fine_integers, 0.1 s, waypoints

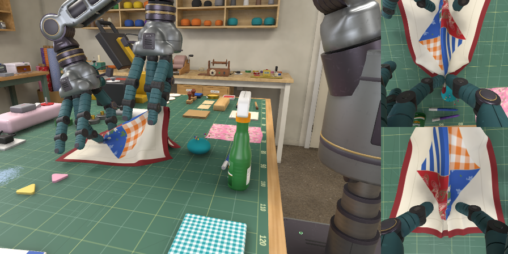R 284 -916 45, -4 33 -94, 100 -1 -5, 52, tips 0 -42 232, 37 162 209, 0 39 234, -37 164 206. L 289 -713 155, -1 -6 -100, -100 4 1, 0, tips 0 17 233, 37 -124 233, 0 -11 235, -37 -124 233. Camera 1010 -418 336, -92 -25 -31, -26 97 0
28404,-91603,4520,-20391,-19965,-2978,5223,0,-4158,23189,3685,16196,20877,0,3895,23438,-3685,16387,20632,28914,-71296,15513,21457,-22288,568,0,0,1661,23301,3685,-12402,23263,0,-1081,23529,-3685,-12403,23262

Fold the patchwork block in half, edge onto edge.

28435,-90974,3720,-20374,-19919,-3055,5173,0,-4002,23178,3685,16474,20667,0,3908,23431,-3685,16388,20678,28891,-71259,15496,21462,-22292,559,0,0,-966,22106,3685,-12394,23270,0,2603,21561,-3685,-12396,23269
